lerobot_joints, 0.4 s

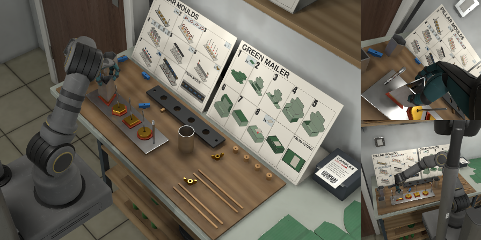R joints -6 35 49 107 -80 51 100, 441 295 112, 1 -2 -100, 100 -2 1, 37, tips 12 9 104, 21 55 105, 4 62 105. Torso joints 578. Base. Camera -308 -939 1349, 47 53 -71, 75 -66 1
{"j1.pos": -5.5, "j2.pos": 34.7, "j3.pos": 49.1, "j4.pos": 106.8, "j5.pos": -80.1, "j6.pos": 51.3, "j7.pos": 100.5, "grip.pos": 46, "thumb_x.pos": 12.1, "thumb_y.pos": 9.1, "thumb_z.pos": 104.4, "index_x.pos": 21.3, "index_y.pos": 55.5, "index_z.pos": 105.5, "middle_x.pos": 4.4, "middle_y.pos": 61.8, "middle_z.pos": 105.3, "t1.pos": 577.7, "forward.pos": 0.0, "left.pos": 0.0, "turn_left.pos": 0.0}

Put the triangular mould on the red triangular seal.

{"j1.pos": -6.4, "j2.pos": 35.9, "j3.pos": 47.9, "j4.pos": 107.2, "j5.pos": -81.9, "j6.pos": 50.7, "j7.pos": 102.5, "grip.pos": 28, "thumb_x.pos": 12.1, "thumb_y.pos": 21.1, "thumb_z.pos": 103.4, "index_x.pos": 18.3, "index_y.pos": 48.5, "index_z.pos": 103.5, "middle_x.pos": 6.4, "middle_y.pos": 56.8, "middle_z.pos": 103.3, "t1.pos": 577.7, "forward.pos": 0.0, "left.pos": 0.0, "turn_left.pos": 0.0}
